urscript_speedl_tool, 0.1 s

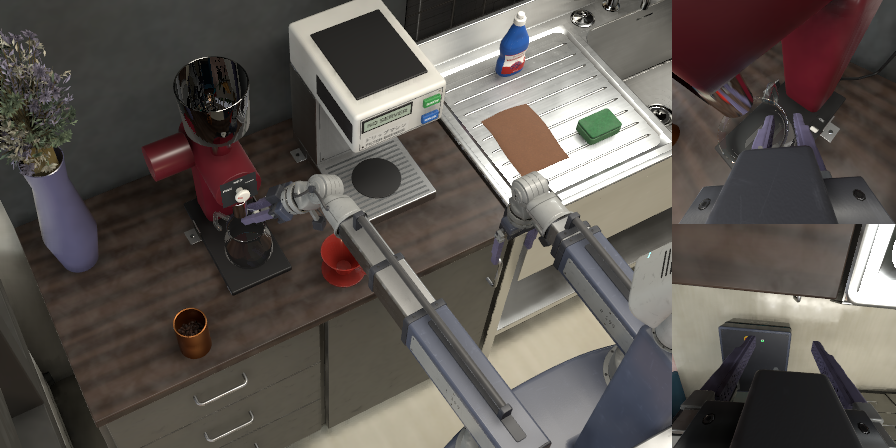R 410 1825 1169, 0 100 0, 88 0 47, 80. L -182 1748 1217, -71 68 21, 29 0 96, 27. Camera 1856, 0 83 56, 100 -1 0

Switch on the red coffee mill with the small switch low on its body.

speedl(in_tool([0.000, 0.000, 0.000, 0.00, 0.00, 0.00]), a=5) # right
rq_move(0) # right
speedl(in_tool([0.011, -0.005, -0.039, 0.00, 0.20, 0.00]), a=5) # left
rq_move(170) # left
